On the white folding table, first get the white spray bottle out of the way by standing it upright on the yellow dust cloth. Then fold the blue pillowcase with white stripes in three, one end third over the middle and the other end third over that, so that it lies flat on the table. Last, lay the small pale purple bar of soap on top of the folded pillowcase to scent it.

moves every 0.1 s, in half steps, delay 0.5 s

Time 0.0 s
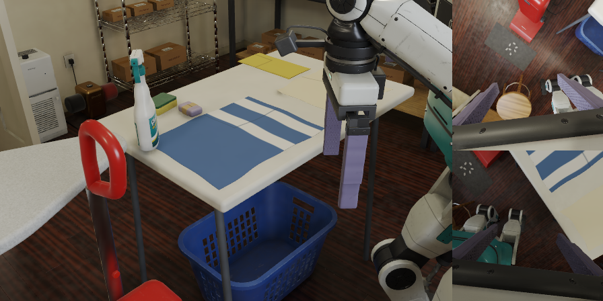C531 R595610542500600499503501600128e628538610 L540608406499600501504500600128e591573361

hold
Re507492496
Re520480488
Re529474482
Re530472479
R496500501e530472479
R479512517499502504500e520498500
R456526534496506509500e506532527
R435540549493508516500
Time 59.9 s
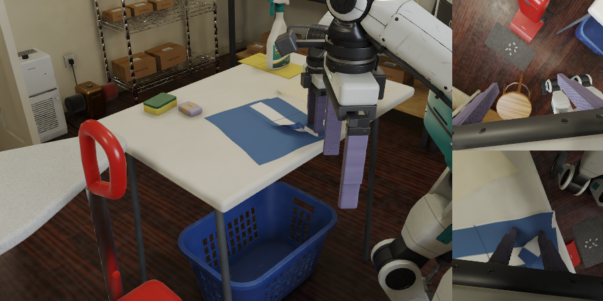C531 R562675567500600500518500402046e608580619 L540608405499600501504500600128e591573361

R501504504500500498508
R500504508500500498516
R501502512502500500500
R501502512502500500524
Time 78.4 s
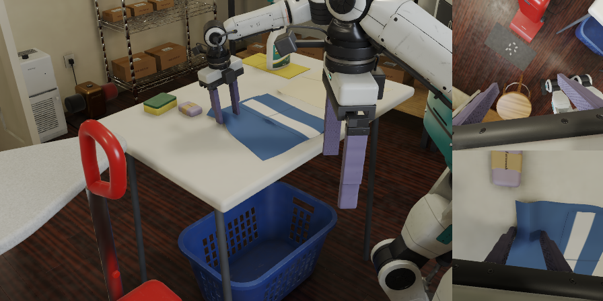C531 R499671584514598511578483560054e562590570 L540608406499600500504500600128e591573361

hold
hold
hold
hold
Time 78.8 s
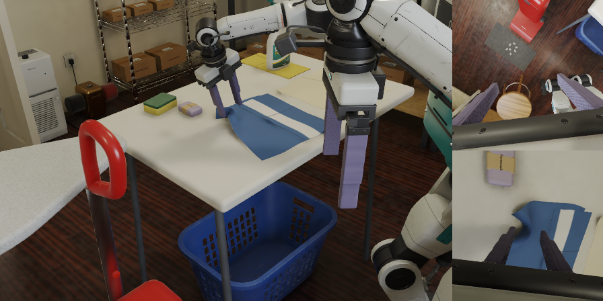C531 R501667586520595523575470558054e561589566 L540608405499600501504500600128e591573361

hold
R496498499491500508505
R493492497483500516511
R495486497477502519500
R494486491476502519506
R492486491477500519500
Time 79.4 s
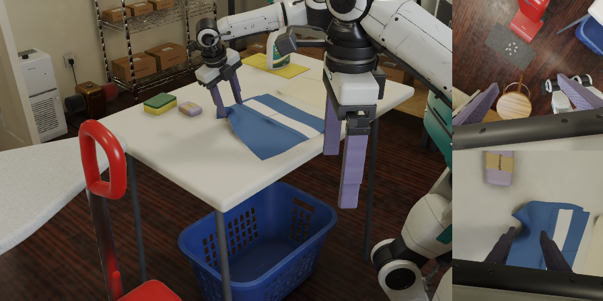C531 R501667586521595523575469558054e561589566 L540608405499600501504500600128e591573361

R494488493481500518500
R497492497488502511500
R500498500495502503500
R500500500498500500500
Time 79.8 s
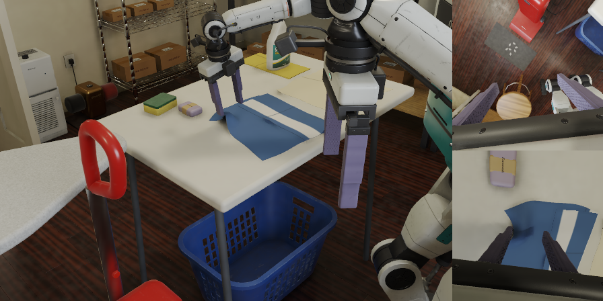C531 R500665585512598514578482560065e566584580 L540608406499600501504499600128e591573361

R500500500
R500504498
R497522495
R492540490502500498500
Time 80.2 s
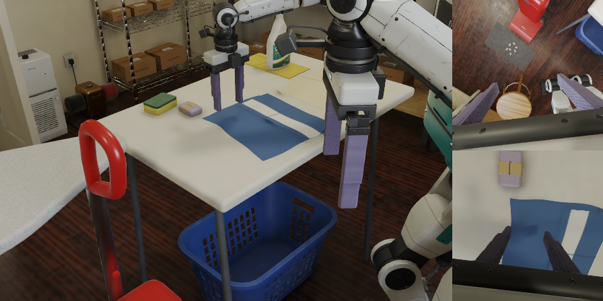C531 R499663583499600500579500561070e573581592 L540608406499600501504499600128e591573361

R490548490
R490546490502500498500
R493536495
R496526499
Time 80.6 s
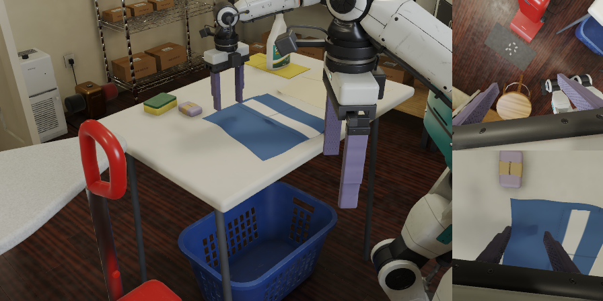C531 R499664583499600500579501561070e572582591 L540608406499600501504500600128e591573361

R500514502
R500504500
hold
hold
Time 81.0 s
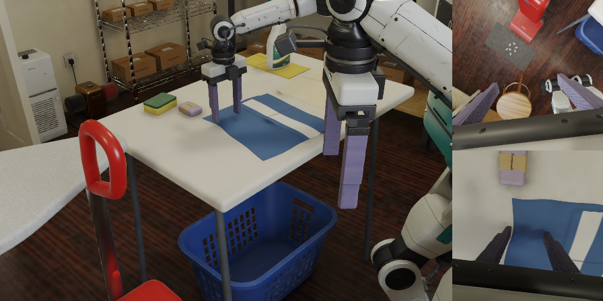C531 R497674581501600500579499561070e569588585 L540608406499600500504500600128e591573361

R505504505500500500491
R508504509500500500488
R508504507
hold
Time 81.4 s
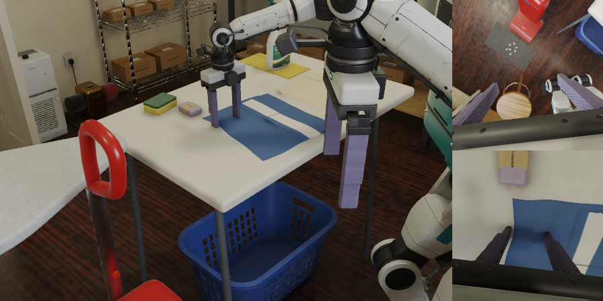C531 R497676581501600501579499561070e569589584 L540608405499600501504500600128e591573361

hold
hold
hold
hold
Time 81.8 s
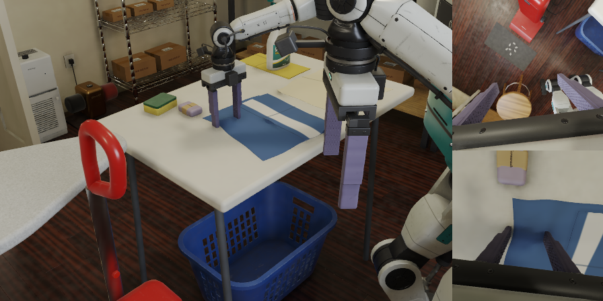C531 R498676582501600501579499561065e569589586 L540608405499600501504499600128e591573361

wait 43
R502502502502500498500
R505492503508500490500
R508478507516500480500
R506468507520498477500
R509466506522498479500
R514468507525498484500
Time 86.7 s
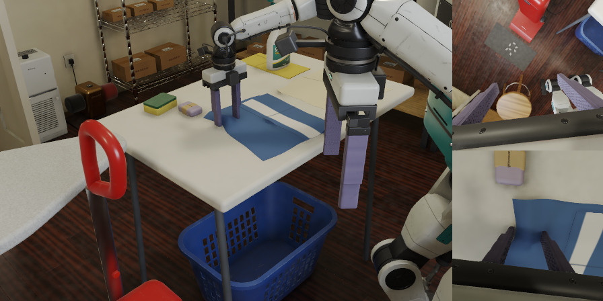C531 R498675582502600501579498561058e569589586 L540608405499600501504500600128e591573361

R512472510528496488500
R508482507519498494500
hold
hold
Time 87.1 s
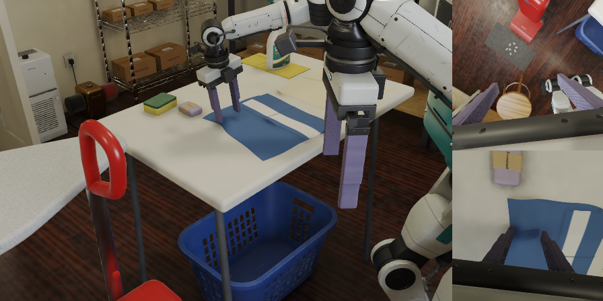C531 R500670584516598515577478560058e562590570 L540608406499600500504500600128e591573361

hold
R495506495489500506504
R490508490481500514508
R486508491476500519500
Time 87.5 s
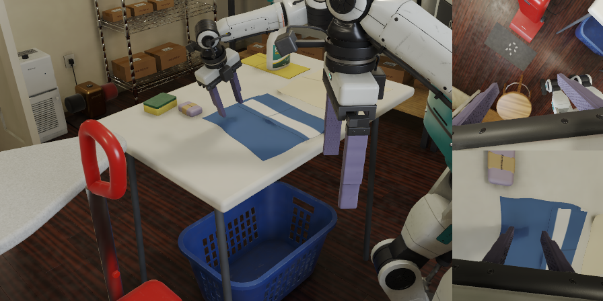C531 R501666585521594528575466557058e561588565 L540608405499600501504500600128e591573361

R485506487474502520506
R485506487473502518500
R485506489477500517500
R492504493486500511500
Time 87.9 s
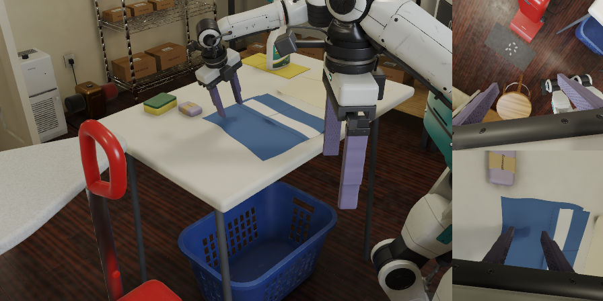C531 R501667584518596523576471559058e562588568 L540608405499600501504499600128e591573361

R497500497
hold
hold
R500522500
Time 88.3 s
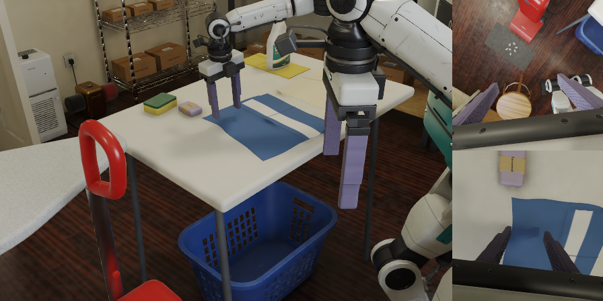C531 R497668582504600505579494561070e567585582 L540608405499600501504499600128e591573361

R500540500
R500542500
R500530500
R500516500
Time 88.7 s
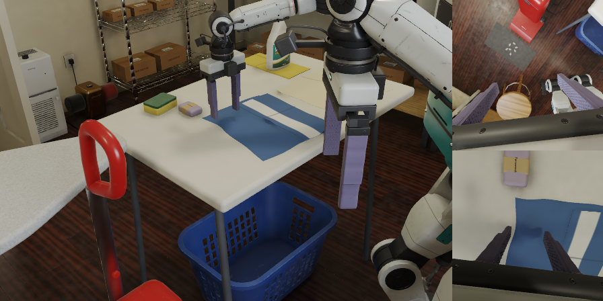C531 R497668581501600501579499561070e569585586 L540608406499600501504500600128e591573361

hold
hold
R505508505500500500488
R510508508500500500484
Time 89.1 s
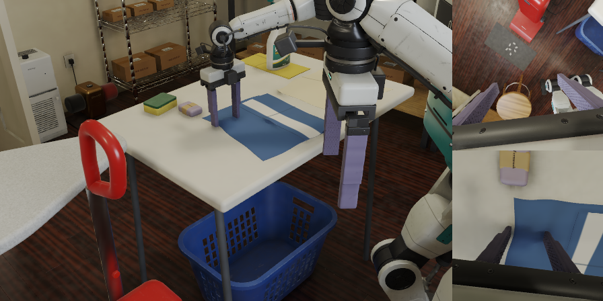C531 R497675581501600501579499561070e569589585 L540608406499600501504500600128e591573361

R510506508
hold
hold
R502504500502500498500
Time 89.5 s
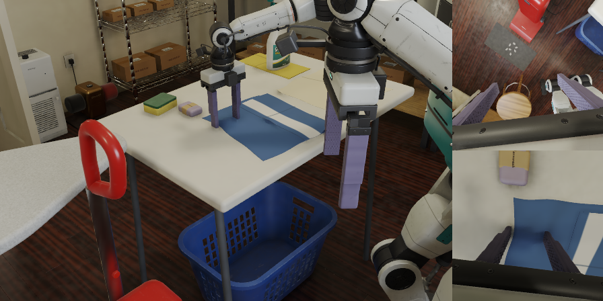C531 R497676581501600501579499561070e569589584 L540608405498600501504499600128e591573361

R505494503508500488500
R508480507516500480500
R510470508522500477500
R510464508526498480500
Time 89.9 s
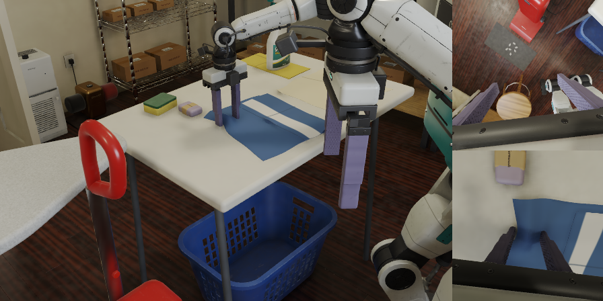C531 R498676582501600501579499561054e570589586 L540608405499600501504499600128e591573361

R512468508529496484500
R512474510530496488500
R515492511526496488500
R515508511521496492500
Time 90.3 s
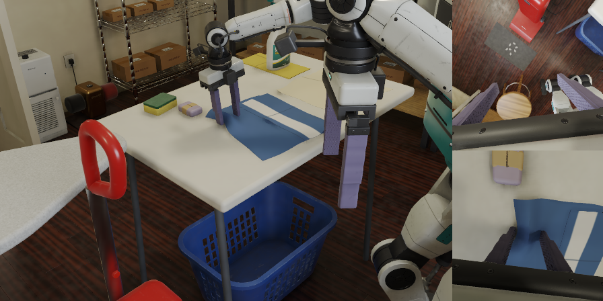C531 R499672583513599511578483560054e564589575 L540608406499600500504500600128e591573361

R512520510515496495500
R508520509507498496500
R505514503
R500506502502500500500
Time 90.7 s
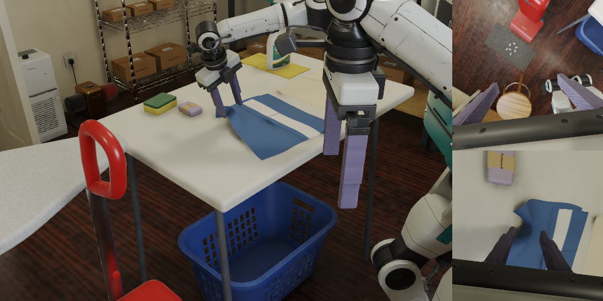C531 R502667585522592532573463557054e561590563 L540608405499600500504500600128e591573361

hold
hold
R500500500
R502494500
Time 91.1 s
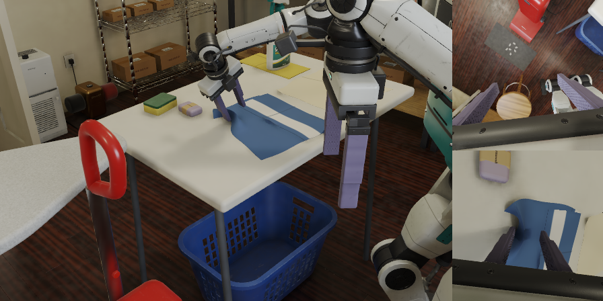C531 R504670587525589538571457555054e560593561 L540608406499600501504500600128e591573361

R503480503503500497500
R505468505505500495500
R509466502507498494500
R509468506509498494500
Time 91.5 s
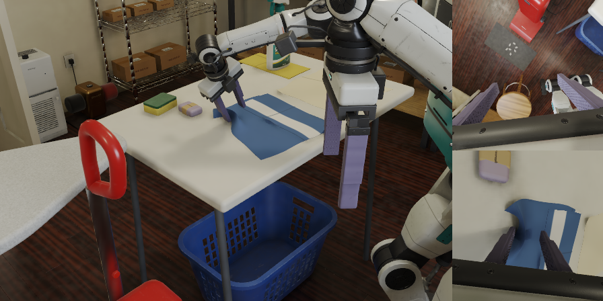C531 R504671587524589539571456555054e560593560 L540608406499600501504500600128e591573361

R510470508507500492500
R510472508505500493500
R512476510505500495500
R512484510503500495500
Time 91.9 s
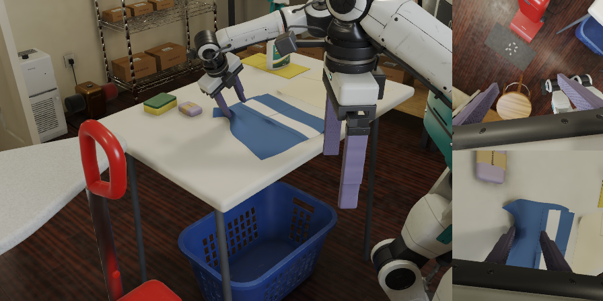C531 R505666588526587541570453554054e560592561 L540608405499600501504500600128e591573361

R507494505
hold
hold
R493504495490502508504
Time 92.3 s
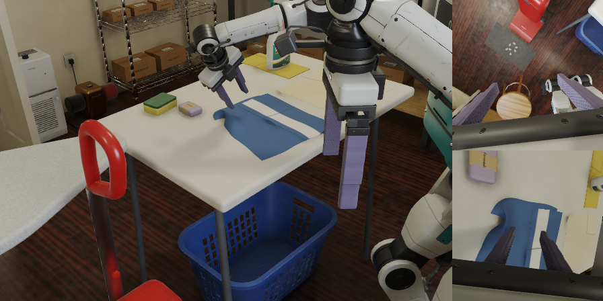C531 R507660589530584546567447552054e560589561 L540608405499600501504500600128e591573361

R483506487477502517508
R478506482468504523500e521462571 Le500502500
R475506479463504526513
R473506479461504527500
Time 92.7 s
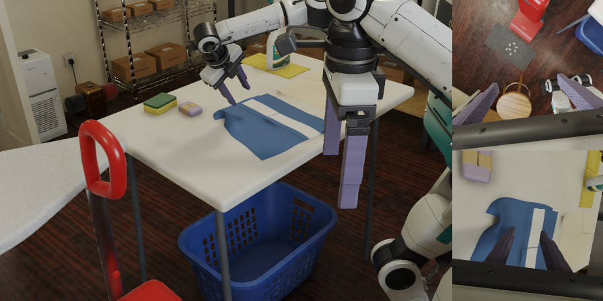C531 R508658590531583547566446552054e560587563 L540608406499600501504500600128e591573361

R471504480461504527503
R474502481466504524500
R480502484474502520500
R487502488484502512500
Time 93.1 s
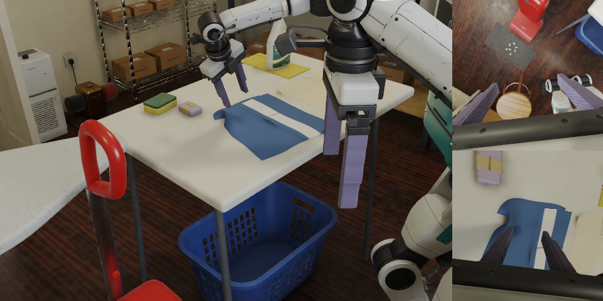C531 R504660587520593530573465558067e563582573 L540608405499600501504499600128e591573361

hold
hold
hold
R499512525500504500496
